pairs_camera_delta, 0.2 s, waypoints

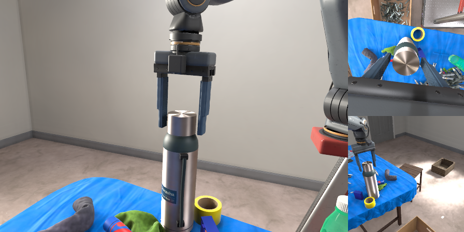R 17 22 563, -4 97 25, 88 15 -45, 89. Camera 428, 4 -97 -24

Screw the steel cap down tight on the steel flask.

position x=+0 y=+1 z=+0 grip=+11
